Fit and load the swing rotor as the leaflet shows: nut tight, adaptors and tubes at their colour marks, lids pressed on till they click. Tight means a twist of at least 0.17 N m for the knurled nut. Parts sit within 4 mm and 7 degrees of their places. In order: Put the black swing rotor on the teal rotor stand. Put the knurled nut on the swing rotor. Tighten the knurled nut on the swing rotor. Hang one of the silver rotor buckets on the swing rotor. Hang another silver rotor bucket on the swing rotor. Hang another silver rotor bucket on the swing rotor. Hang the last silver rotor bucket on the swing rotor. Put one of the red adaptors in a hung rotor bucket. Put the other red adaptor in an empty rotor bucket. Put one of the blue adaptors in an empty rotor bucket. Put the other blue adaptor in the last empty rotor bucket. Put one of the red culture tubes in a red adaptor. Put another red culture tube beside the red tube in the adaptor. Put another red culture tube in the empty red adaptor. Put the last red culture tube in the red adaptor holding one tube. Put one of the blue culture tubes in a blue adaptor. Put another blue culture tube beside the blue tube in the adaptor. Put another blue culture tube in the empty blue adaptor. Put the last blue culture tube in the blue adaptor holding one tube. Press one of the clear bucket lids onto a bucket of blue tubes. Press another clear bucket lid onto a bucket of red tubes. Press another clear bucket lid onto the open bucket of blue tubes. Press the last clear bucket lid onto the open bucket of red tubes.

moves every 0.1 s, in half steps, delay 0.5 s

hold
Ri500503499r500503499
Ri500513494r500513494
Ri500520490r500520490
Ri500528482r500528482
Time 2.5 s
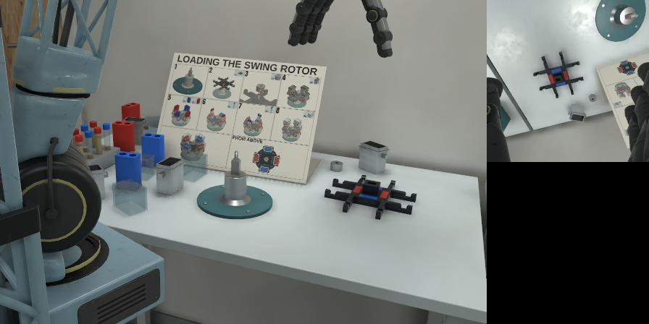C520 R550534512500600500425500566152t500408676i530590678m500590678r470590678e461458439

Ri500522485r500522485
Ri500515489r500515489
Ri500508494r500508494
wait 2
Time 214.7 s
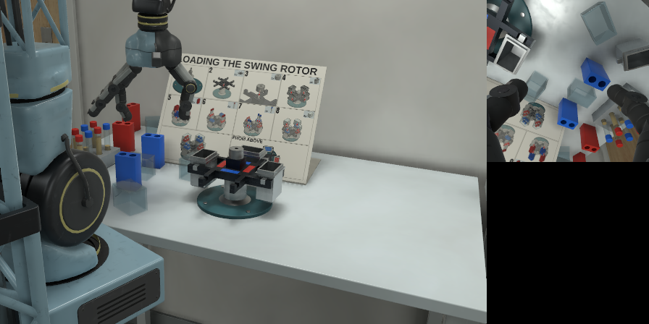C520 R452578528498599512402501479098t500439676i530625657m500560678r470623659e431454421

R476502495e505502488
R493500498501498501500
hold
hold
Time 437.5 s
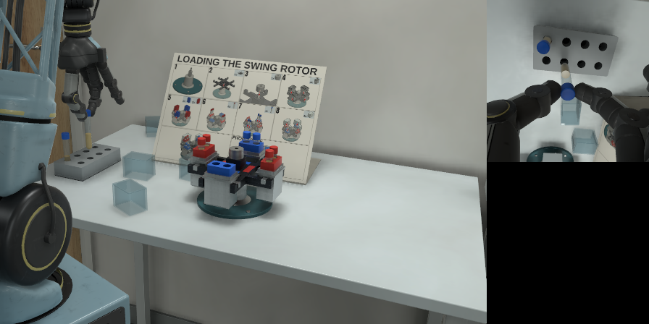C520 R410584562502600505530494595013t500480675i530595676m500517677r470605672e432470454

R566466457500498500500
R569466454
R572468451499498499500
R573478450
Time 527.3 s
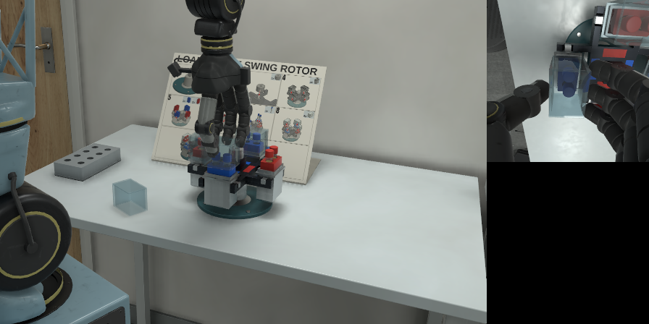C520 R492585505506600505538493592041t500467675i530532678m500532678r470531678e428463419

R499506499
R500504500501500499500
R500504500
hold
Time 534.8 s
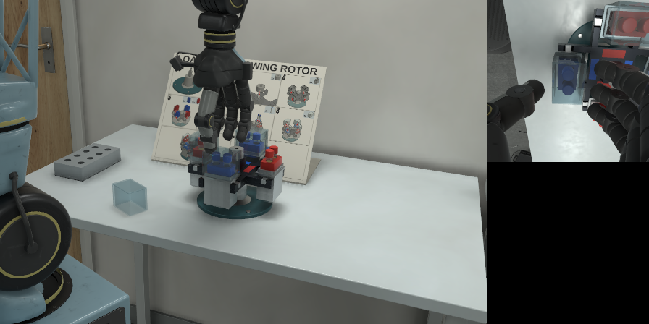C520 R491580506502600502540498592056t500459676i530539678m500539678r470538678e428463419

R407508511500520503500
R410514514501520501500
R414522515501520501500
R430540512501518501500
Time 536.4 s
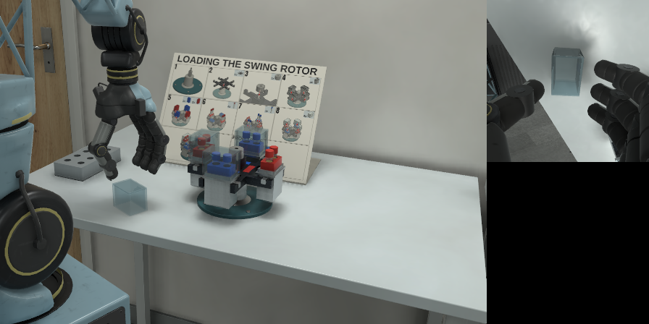C520 R445604512502600501572498569056t500459676i530539678m500539678r470539678e426463422

hold
hold
R499502499
R499506499
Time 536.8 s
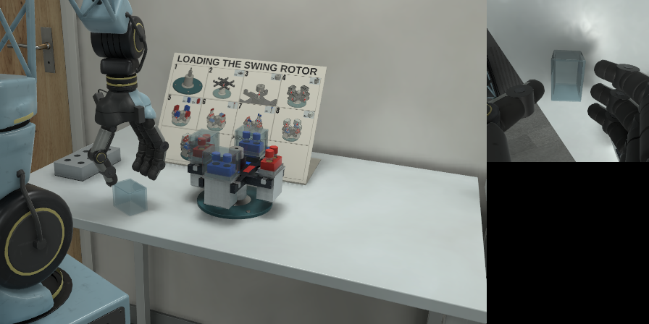C520 R445606512502600502573497569056t500459676i530539678m500539678r470539678e426463423

R500508500
R499510501
R499512501
R500512500
R501512499
R501510499
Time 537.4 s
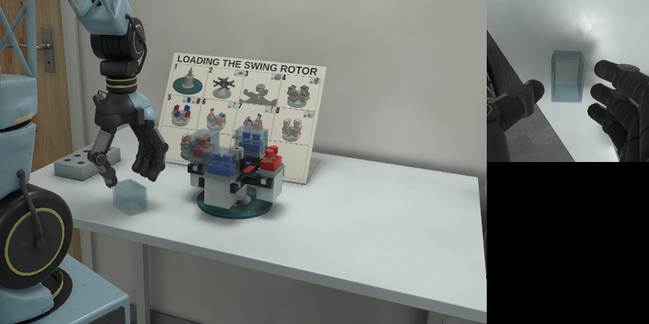C520 R445607512502600502573497569056t500459676i530539678m500539678r470539678e427463424

R501510499
R501512499
R500512500
R500512500
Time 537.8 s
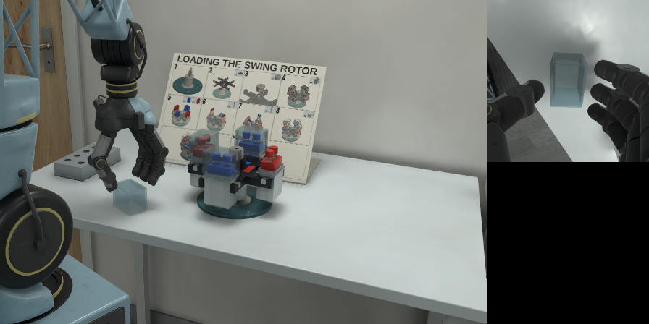C520 R444610512502600502573497569056t500459676i530539678m500539678r470539678e428463426

R500512500
R500510500
R500506500
hold
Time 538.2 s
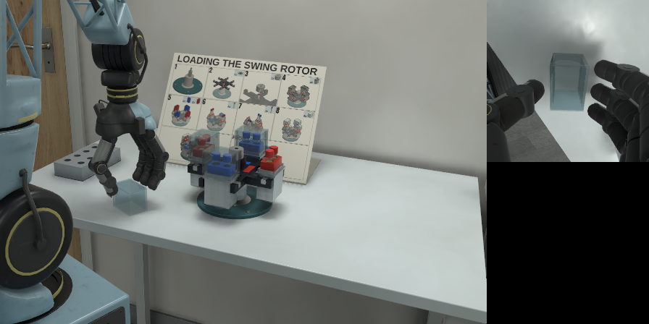C520 R445612512502600502573497569056t500459676i530539678m500539678r470539678e429463428

hold
Rt500501500i500499500m500498500r500499500
Rt500504500i500495500m500495500r500495500
Rt500508500
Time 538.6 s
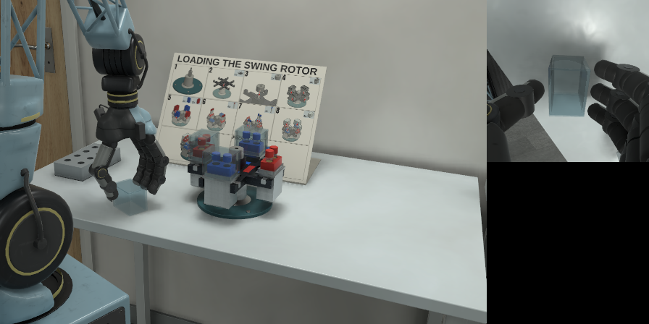C520 R445614512502600502573497569056t500459676i530539678m500539678r470539678e430464430

Rt500505500i500495500m500495500r500495500
Rt500505500i500495500m500494500r500495500
Rt500504500i500495500r500495500
Rt500501500i500499500m500499500r500499500
Rt500504499i500499500m500499499
Rt500508498i500498499m500497499r500498499
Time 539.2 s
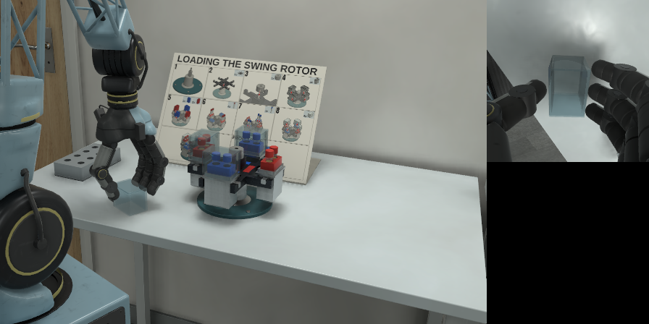C520 R445614512502600502573497569047t500464676i530534678m500534678r470534678e430464430

Rt500509498i500497499r500497499
Rt500509498i500496499m500495499r500495499
R500500500i500495499m500494499
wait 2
R500494500
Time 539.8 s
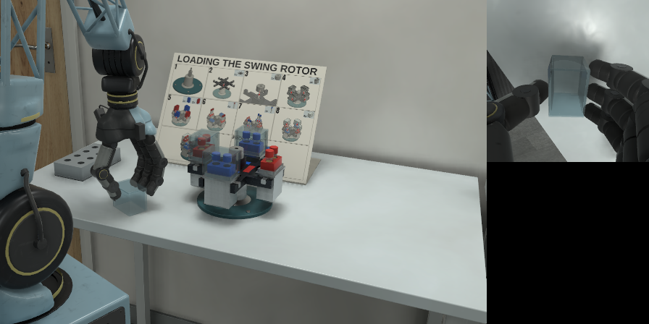C520 R445614512502600502573497569041t500467675i530532678m500531678r470531678e430464430

R500488500
R500480500
R500472500
R501462499
R501452499
R501440499
R500432500
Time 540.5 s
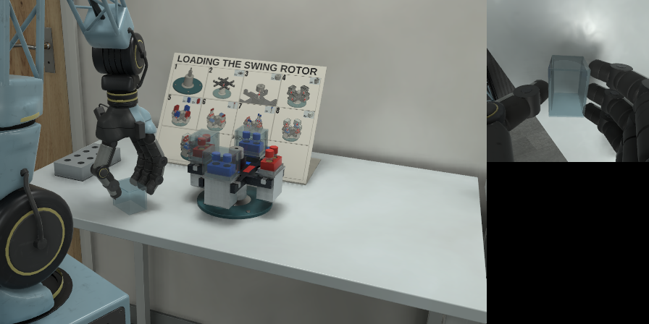C520 R445613512502600502573497569041t500467675i530531678m500531678r470531678e429463428

R500424500
R499418499
R499410499
R504406499499502501500
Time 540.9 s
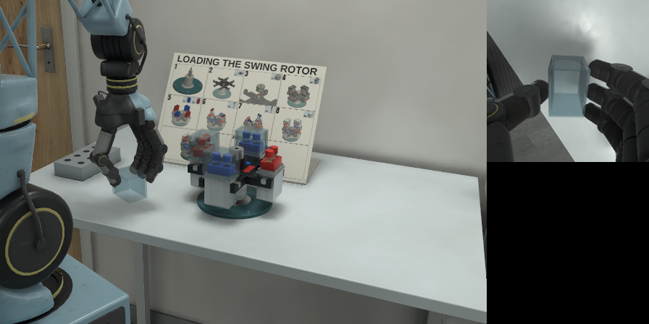C520 R445604512502600502573497569041t500467675i530531678m500531678r470531678e424463420

R524412500499510501500
R545424502499518501500
R563448505499526501500
R573472507499532499500
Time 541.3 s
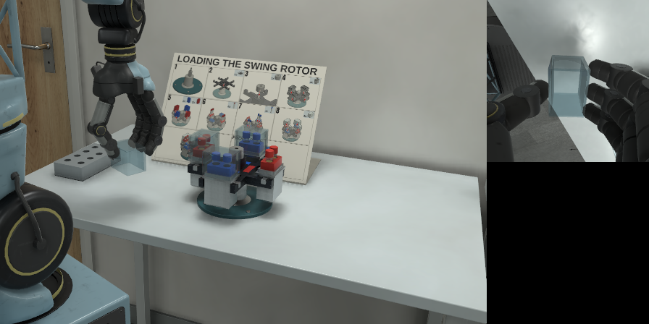C520 R445587512502600502573497569041t500467675i530531678m500531678r470531678e418462410

R579490507499536499500
R578496505500536500500
R578500505500534500500
R578500505499534499500
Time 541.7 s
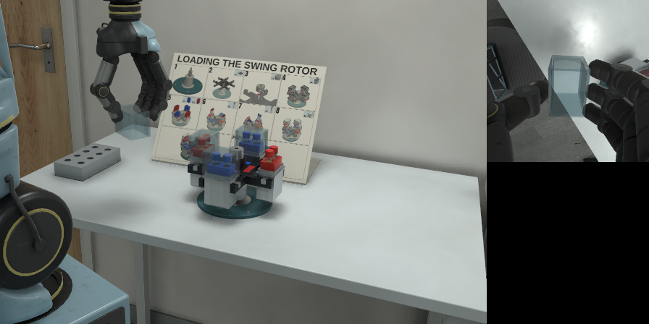C520 R451569512502600502579497562041t500467675i530531678m500531678r470531678e416463406

R579498504499534499500
R579498504500534500500
R578498505501534499500
R578502505500534497500
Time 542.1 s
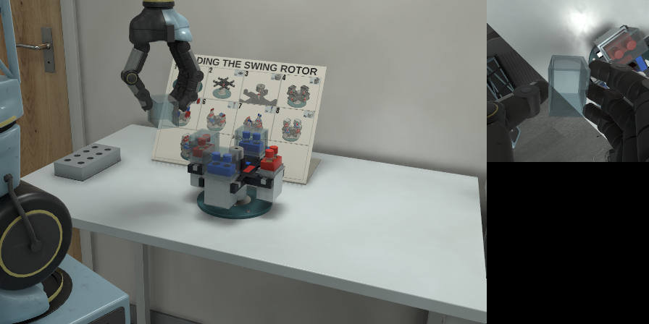C520 R468566513502600501592498539041t500467675i530531678m500531678r470531678e421462413

R576500504500534497500
R578500503500534500500
R573500504500534500500
R570500506500532497500
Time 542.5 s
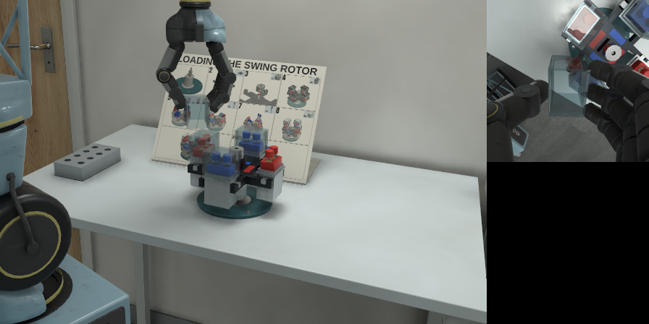C520 R485566514502600500599498514041t500467675i530531678m500531678r470531678e428463420

R565500506500528497500
R559504506500526500500
R549516504500522500500
R540530502501518499500
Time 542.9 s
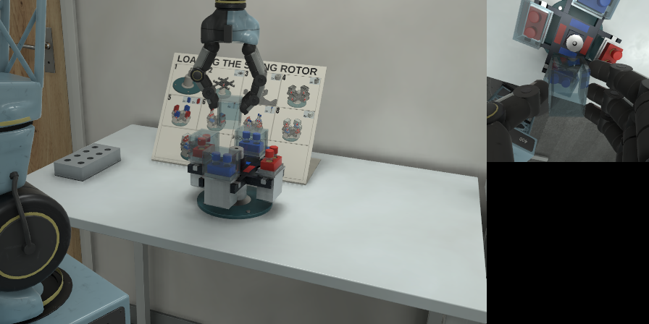C520 R501566515502600500599498488041t500467675i530531678m500531678r470531678e436464427

R523540501501510499500
R510546499
R501542499
R500536497
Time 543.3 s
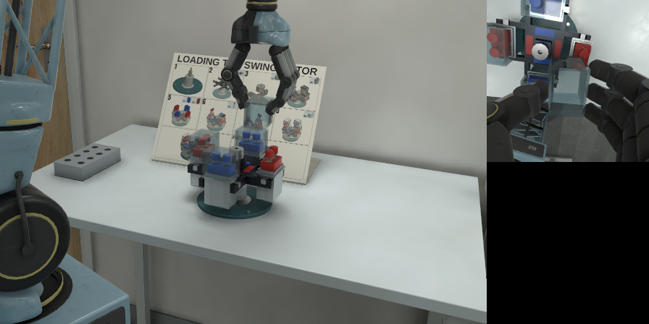C520 R515567516502600499595498468041t500467675i530531678m500531678r470531678e443465432

R500528500
R500524500
R500516500
R501510499
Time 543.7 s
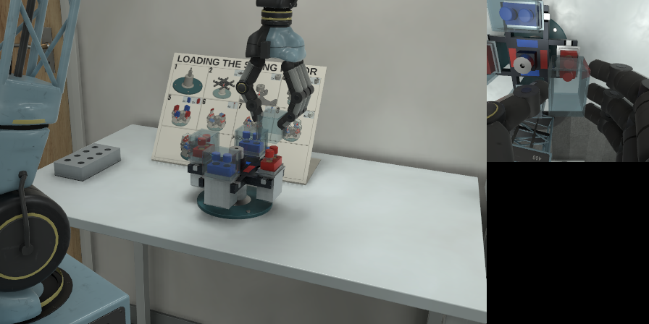C520 R519576516502600499592498462041t500467675i530531678m500531678r470531678e447467435

R501506499
hold
hold
hold
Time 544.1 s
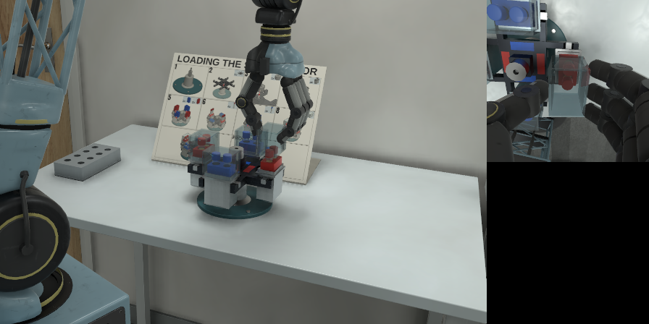C520 R519582517502600499592498462041t500467675i530531678m500531678r470531678e448467437

hold
R500502497500502500500
R500506497503502500500
R503508497504500502500
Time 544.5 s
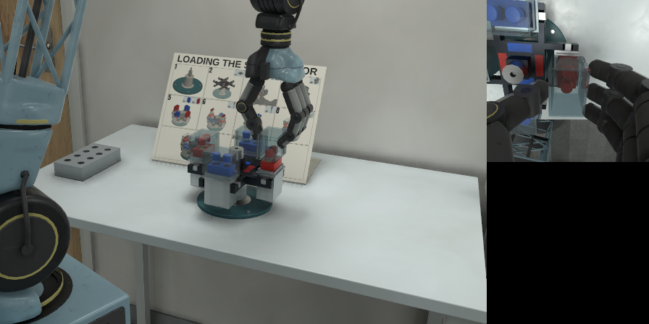C520 R519583516502600499592498462041t500467675i530531678m500531678r470531678e449467437

R502508496504500502500
R502508496504500502500
R502508496504500502500
R503508494503500503500
R503508494503502503500
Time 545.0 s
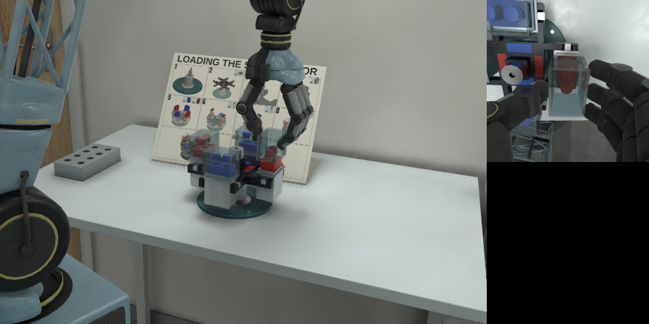C520 R520584516502600501592499461041t500467675i530531678m500531678r470531678e449467437

R502508496504502502500
R502508496504500502500
R501508499
R500508500501500501500
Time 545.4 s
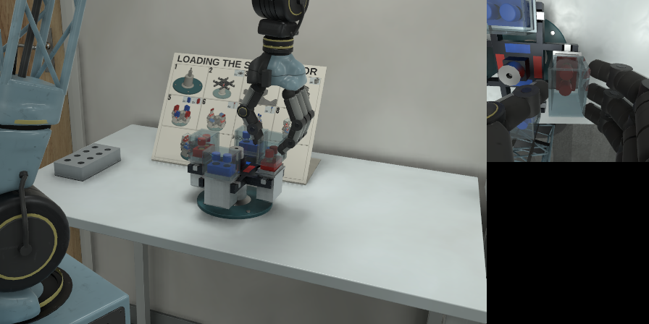C520 R520586515500600503592501461041t500467675i530531678m500531678r470531678e449467436

R500506500501500501500
R501502499
hold
hold
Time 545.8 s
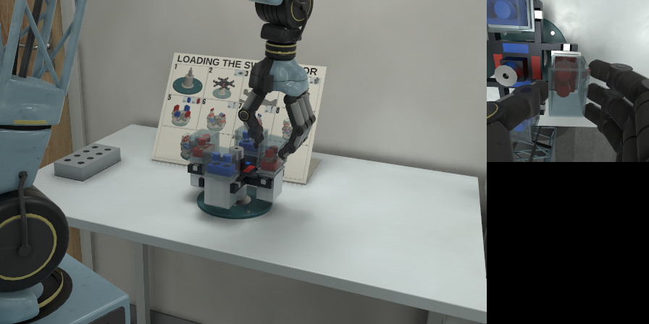C520 R521588514499600506592503461041t500467675i530531678m500531678r470531678e450467436

R500500500
hold
R499500501
R498500504
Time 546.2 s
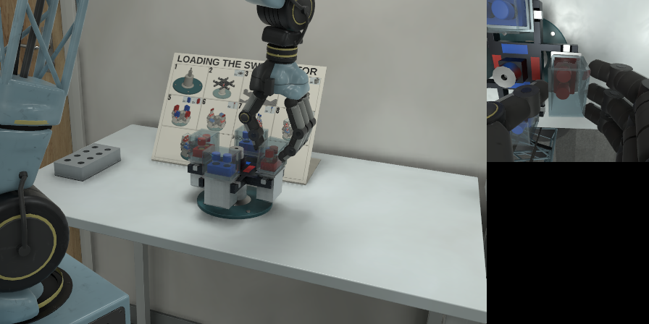C520 R521589514498600506592504461041t500467675i530531678m500531678r470531678e450467436

R497500506
R498500504
R498500504500498500500
R498500504499498499500e506500497
R498502504497500497500
R499502501497500497500
R497502503494500497500
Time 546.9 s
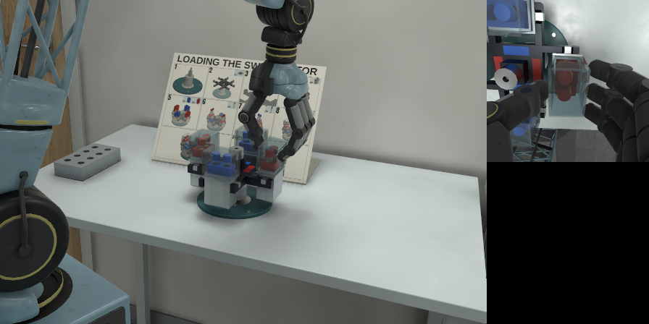C520 R520589515498600506592504461041t500467675i530531678m500531678r470531678e450467436

R497502503494500497500
R497502503496500498500
R499502501497500497500
R499502501496500496500
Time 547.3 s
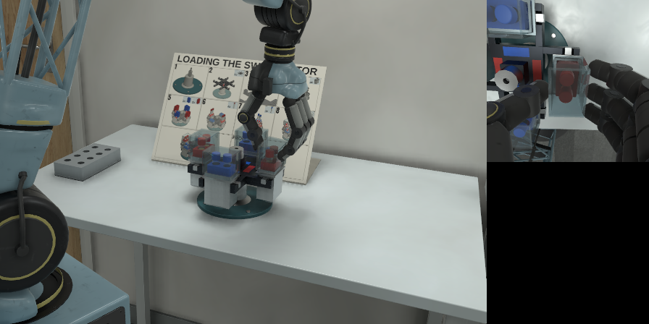C520 R520589516500600505592502462041t500467675i530531678m500531678r470531678e451468436

hold
R499502501497500500500
R500504500
R501504501
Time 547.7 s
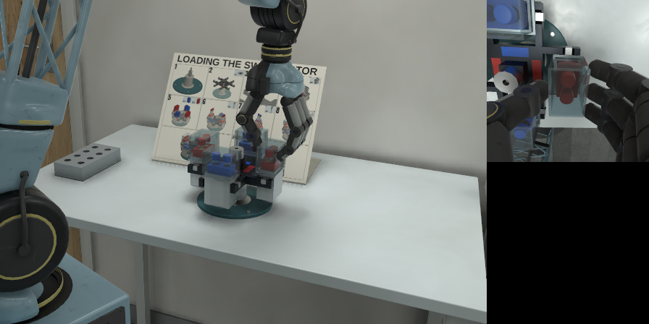C520 R520590516502600501592499461041t500467675i530531678m500531678r470531678e451468438

R500504500
R500506500
hold
hold
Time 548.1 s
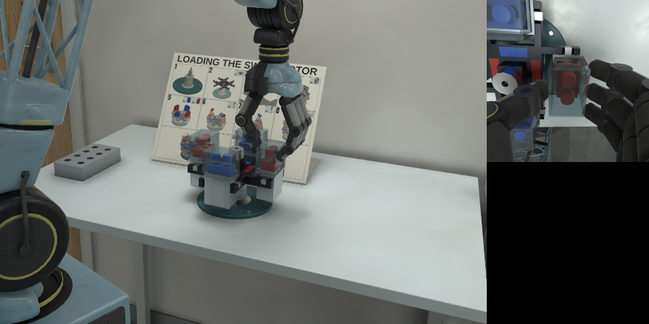C520 R519591517503600499592497462041t500467675i530531678m500531678r470531678e451468439

R500500500
hold
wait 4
R500500500
R500498500
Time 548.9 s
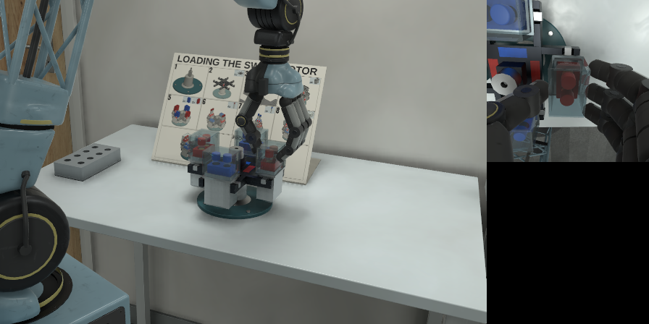C520 R519591516503600499592497462041t500467675i530531678m500531678r470531678e451468439

R500496500
hold
R500496500
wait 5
R499500501
hold
R500502500
hold
R499502499
hold
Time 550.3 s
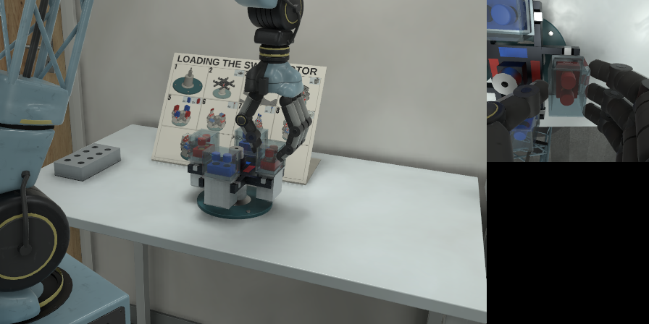C520 R519590517503600499592497462041t500467675i530531678m500531678r470531678e451468439

hold
R500502500t500506498i500497499m500496499r500497499
Rt500502500i500499500m500499500r500499500
Rt500499500i500501500m500501500r500501500
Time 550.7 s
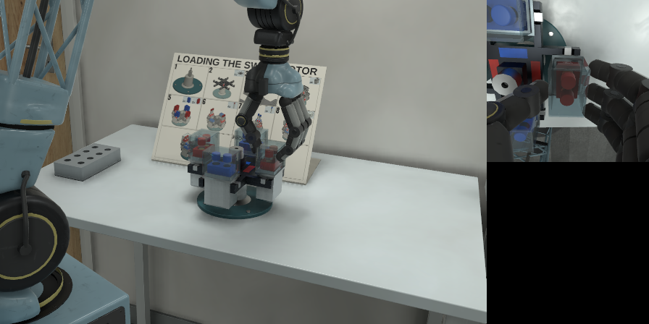C520 R519591517503600499592497461041t500467675i530531678m500531678r470531678e451468439

hold
Rt500499500i500501500m500501500r500501500
Rt500499500i500501500m500501500r500501500
Rt500497500i500503500m500503500r500503500
Rt500493500i500506500m500507500r500506500
Rm500506500
Rt500496500
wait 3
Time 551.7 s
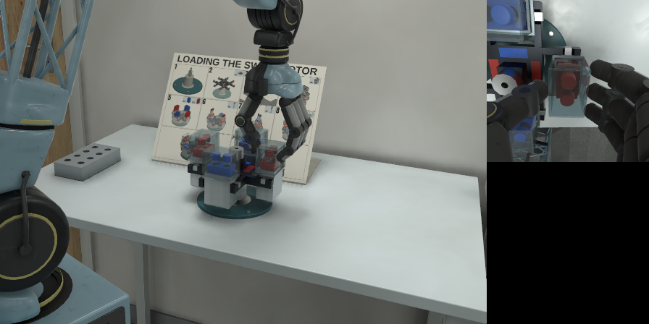C520 R519591517503600499592497462047t500464676i530534678m500534678r470534678e451468439

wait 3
R500496500
R500488500
R501478499
R500470497
R501466499
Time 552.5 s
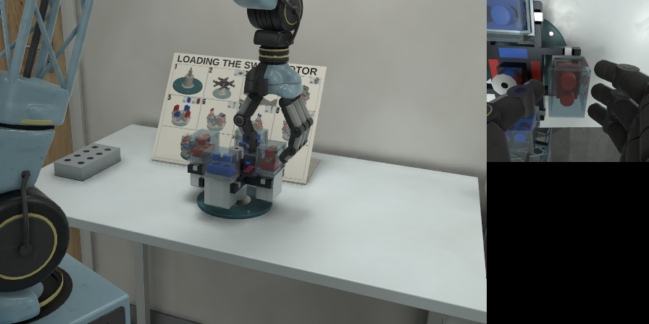C520 R519591517503600499592497462056t500460676i530539678m500539678r470539678e451468439

R501466501
R501470501
R500476500
R500482500
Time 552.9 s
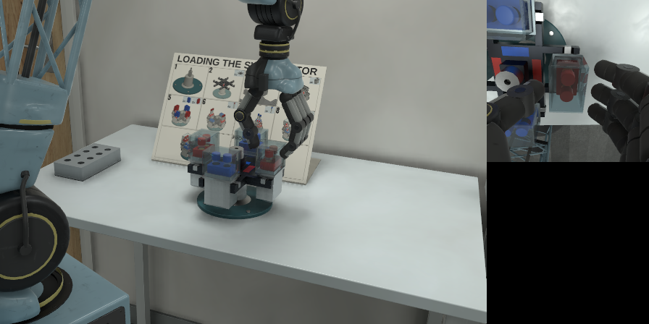C520 R519587516503600499592497462056t500460676i530539678m500539678r470539678e450468437

R500486500
hold
hold
hold
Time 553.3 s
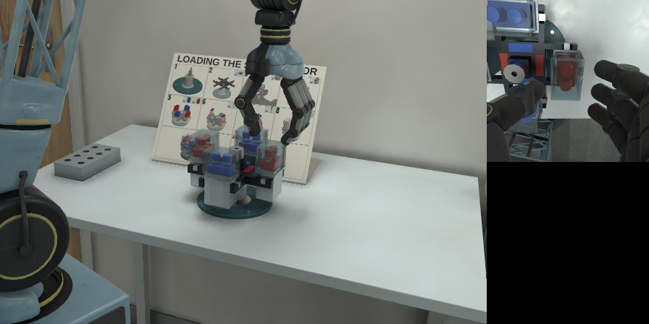C520 R519580517503600499592497462056t500460676i530539678m500539678r470539678e448467436

R500494500t500498500i500502500m500501500r500502500
R500486500t500494500i500505500m500505500r500505500
R501476499t500491500i500508500m500508500r500509500
R504466496t500489500i500511500m500511500r500511500
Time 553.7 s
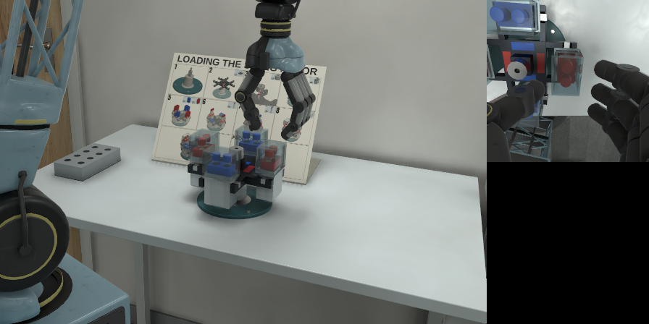C520 R520579517503600499592497462056t500460676i530539678m500539678r470539678e448467435

R510454491t500488500i500512500m500512500r500512500
R516446482t500487500i500512500m500512500r500512500
R523440474t500487500i500512500m500512500r500512500
R526438469500500503500t500487500i500512500m500512500r500512500
R526442469t500487500i500512500m500512500r500512500
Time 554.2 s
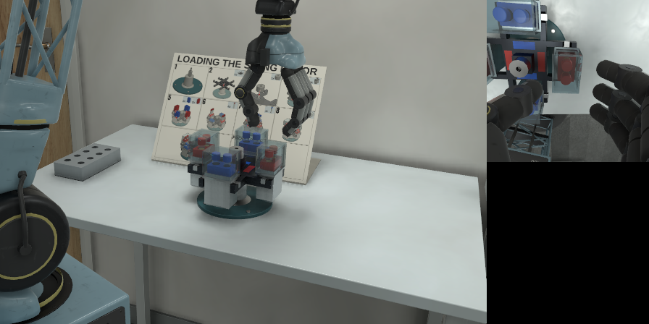C520 R520575516503600499592497462067t500454676i530544678m500544678r470544678e447466434

R527450473500500503500t500487500i500512500m500512500r500512500
R522456477t500487500i500512500m500512499r500512500
R520462477500500503500t500489500i500512500m500512499r500511500
R515468481t500491500i500509499m500510499r500509499
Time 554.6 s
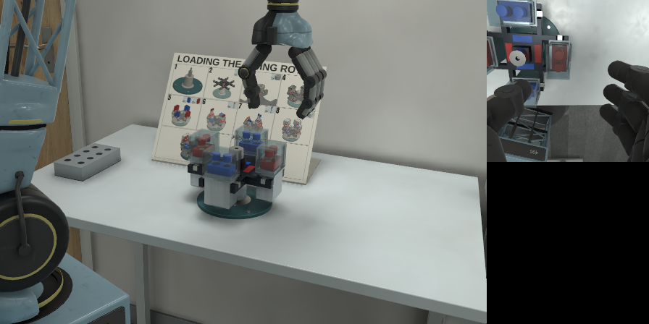C520 R523563512503600499592497462095t500440676i530558678m500558679r470558678e444465431

R511476485t500493500m500506500r500506500
R508482490t500494500i500503500
R505488493t500497500
hold
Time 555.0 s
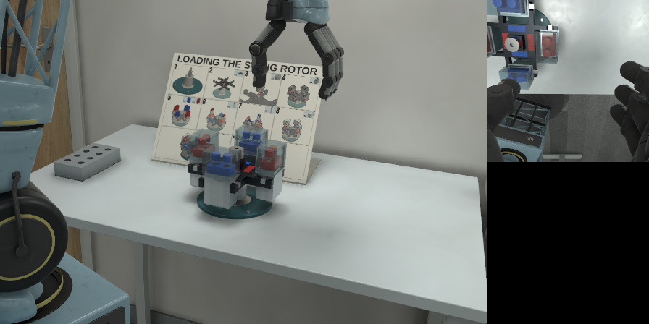C520 R529552507501600500592499462123t500426676i530573679m500573678r470573678e444465429

hold
R500500500
hold
Rt500503500i500499500m500498500r500499500
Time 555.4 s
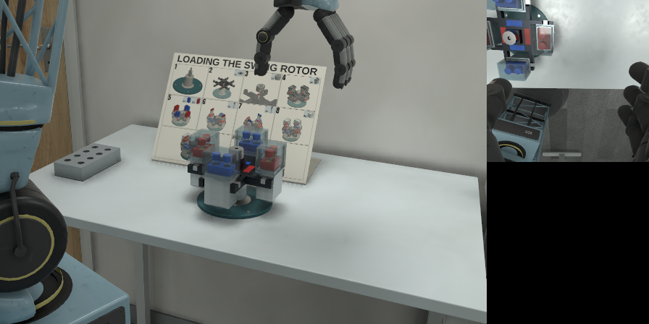C520 R531547503500600500592500462140t500418676i530581678m500581678r470581678e444465428

R497504503t500507500i500495500m500495500r500495500
R494512505t500510500i500492500m500492500r500492500
R489522512t500510500i500490500m500490500r500490500
R484532518t500508500i500490500m500489500r500489500
R480538523500500497500t500506500i500489500m500488500r500489500
R477542526t500505500i500489500m500488500r500489500
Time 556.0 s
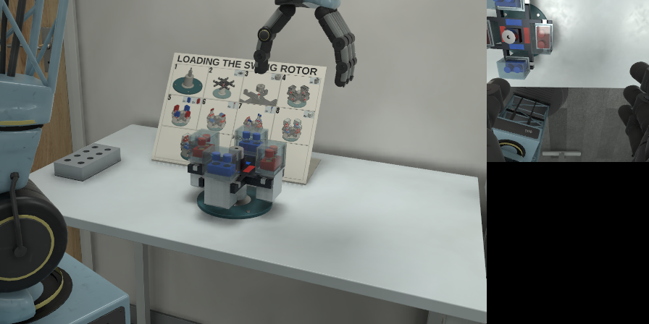C520 R531547503500600500592500462136t500420676i530580678m500579678r470579678e444465428

R476544524t500505500i500489500m500488500r500489500
R479546524499500499500t500506500i500489500m500489500r500489500
R479546524t500508500i500489500m500489500r500489500
R478548523t500509500i500489500m500488500r500488500
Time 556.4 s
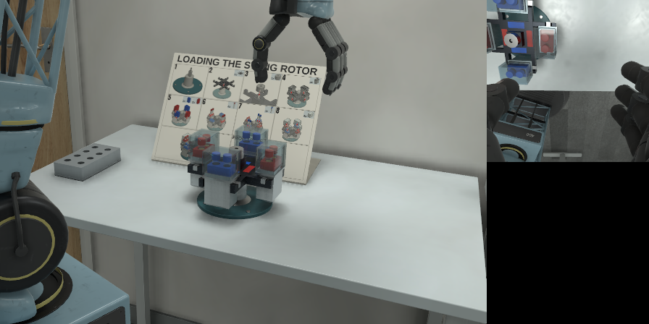C520 R528554507501600500592499462113t500430676i530567678m500566678r470567678e444465429

R481550520501500499500t500510500i500488500m500488500r500488500
R485550519500500497500t500510500i500488500m500490500r500489500
R489548512t500510500i500495500m500495500r500495500
R494544508t500509500i500495500m500497500r500496500
